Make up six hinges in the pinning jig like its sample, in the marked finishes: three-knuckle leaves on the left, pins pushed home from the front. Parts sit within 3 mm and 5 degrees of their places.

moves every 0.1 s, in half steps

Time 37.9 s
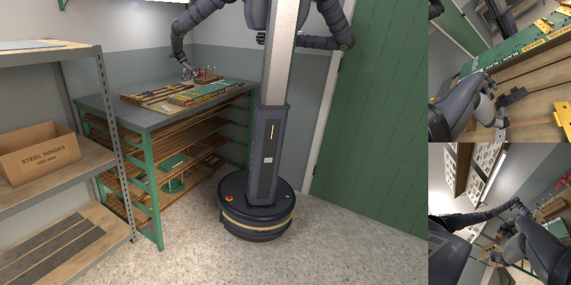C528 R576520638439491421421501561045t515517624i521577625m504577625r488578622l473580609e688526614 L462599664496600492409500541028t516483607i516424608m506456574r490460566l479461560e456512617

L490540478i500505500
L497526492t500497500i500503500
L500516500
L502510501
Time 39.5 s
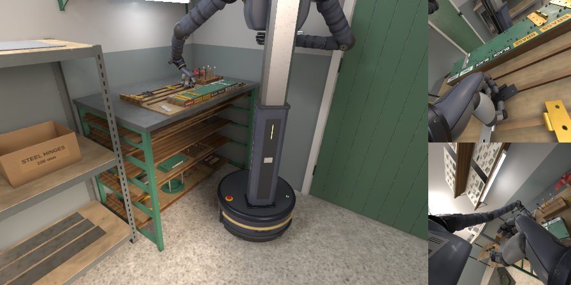C528 R576520638439491421421501561045t515517624i521577625m504577625r488578622l473580609e688526614 L460606662496600492409500541010t517470607i517433608m507456575r490460566l479461560e459515618

Lt500499498i501504498m500500497r500500497l500500498
Li501505498l501500497
Lt500497499m500500497r500500497
Lm500500497r500500497l501499497
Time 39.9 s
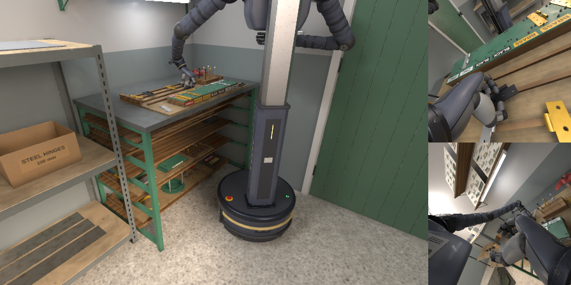C528 R576520638439491421421501561045t515517624i521577625m504577625r488578622l473580609e688526614 L460606662496600492409500541010t517471606i518435607m507456571r490460563l479461557e459515618

Lm500500497r500500497
Lm500500497r500500497l500500498
Lm500500497r500500497l500500498
Lm500500497l500500498
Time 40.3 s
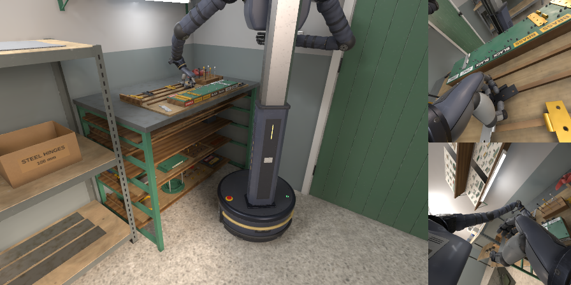C528 R576520638439491421421501561045t515517624i521577625m504577625r488578622l473580609e688526614 L460606662496600492409500541010t517470606i518435607m507456567r490460560l479460554e459515618

hold
Lm500499498r500499499l500499499
hold
Lt501496499i501505499r500499499l500499499
L500496500t501495498i501507498m500500499r500499499l500499499
L500490500t501494498m500500498r499499498
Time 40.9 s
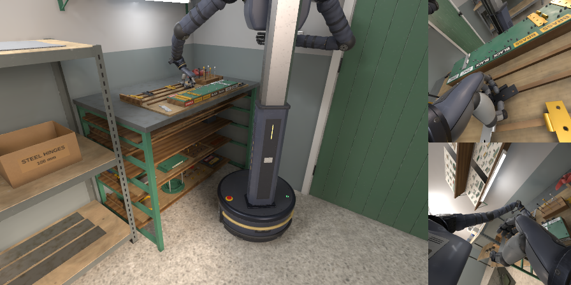C528 R576520638439491421421501561045t515517624i521577625m504577625r488578622l473580609e688526614 L460606662496600492409500541010t517470606i518435608m507455565r490459558l478459553e458515618

L500484500t501493498i501508497l500499499
L503478500500504500500r500499499
L510472501498512499500r500499499l500500499
L520468502494522498500t500494497i501506497
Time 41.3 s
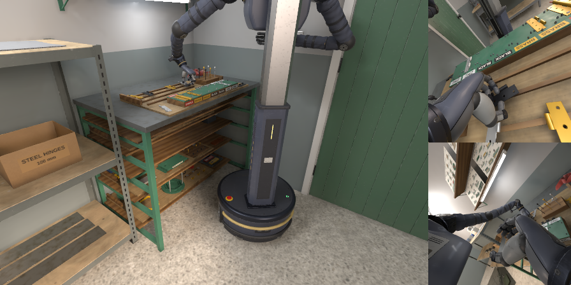C528 R576520638439491421421501561045t515517624i521577625m504577625r488578622l473580609e688526614 L461601662496600492411500545010t518470607i518436608m507455563r490458557l478458551e456513616

L535466499491536495500r500499499e497488519
L551462494490546496500
L563458483491554498500t500493497
L572458470493560499500i501506497
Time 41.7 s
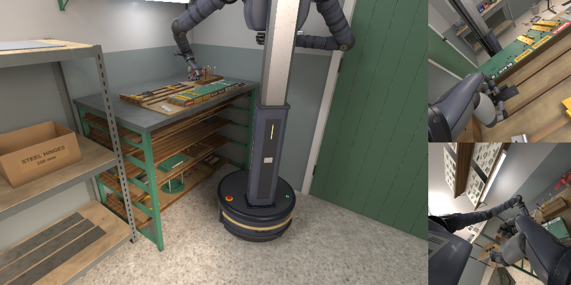C528 R576520638439491421421501561045t515517624i521577625m504577625r488578622l473580609e688526614 L470594661495599488427505568010t518471607i518436608m507455563r490457556l478458551e455510619

L575460454493562502500
L574464443496562505500
L572474436499562504500
L566484430499562504500
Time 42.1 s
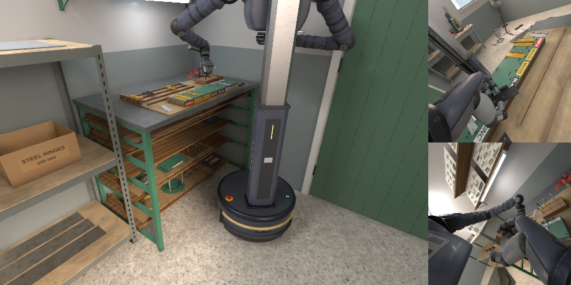C528 R576520638439491421421501561045t515517624i521577625m504577625r488578622l473580609e688526614 L487585648486598490472506596010t517470607i518436608m507455563r490457556l478458551e454510618

L555496431499562502500
L544504435501562498500e505500510
L530512441501562496500e504498511
L517520451501560493500
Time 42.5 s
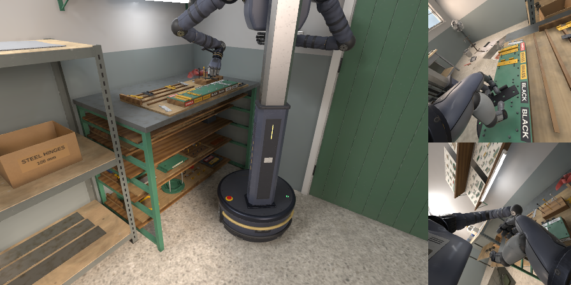C528 R576520638439491421421501561045t515517624i521577625m504577625r488578622l473580609e688526614 L497586634483598499521505598010t517470607i518436608m507455563r490457556l478458551e455511618

L506528460501558490500
L498530469501554487500
L496536480501538490500
L495538490500522494500
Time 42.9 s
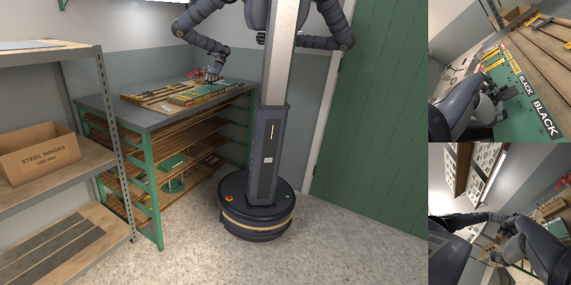C528 R576520638439491421421501561045t515517624i521577625m504577625r488578622l473580609e688526614 L498592628491599505554501584010t517470607i518436608m507455563r490457556l478458551e456512616

L498524496500510497500
hold
Lt501493497i501505498
Lt501496498i500503499
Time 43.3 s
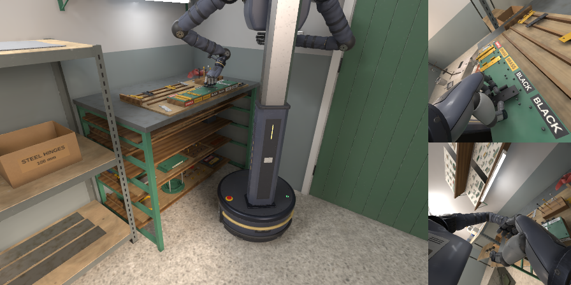C528 R576520638439491421421501561045t515517624i521577625m504577625r488578622l473580609e688526614 L498596627493600505560500580010t517470607i518436608m507455563r490457556l478458551e456513616

L500500500i500502499m500500501r500500501l501500501
L500506500500500506500m500500502r500501502
L502512501501500508500l501501502
L502512501500500506500m500501502
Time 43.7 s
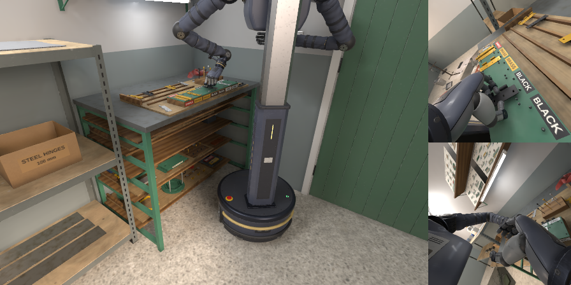C528 R576520638439491421421501561045t515517624i521577625m504577625r488578622l473580609e688526614 L498597627490599506560502580010t518470606i518435608m507455565r490458557l479458552e458514617

L500510500
L500506500
L500504503
L499502504
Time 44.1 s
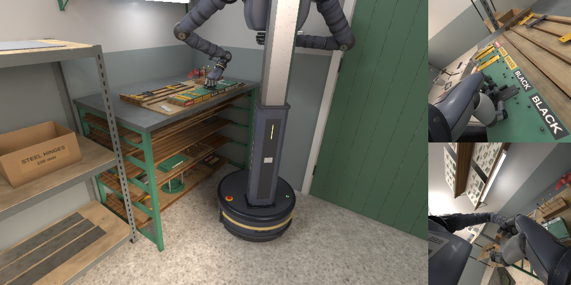C528 R576520638439491421421501561045t515517624i521577625m504577625r488578622l473580609e688526614 L498599627489599506560502580009t518470606i517435608m507456566r490458558l479459553e459515617

hold
hold
Lt500498499r500500501
L500498500t500499500i500501500r500500501
Lt500501500i500499500r500500499
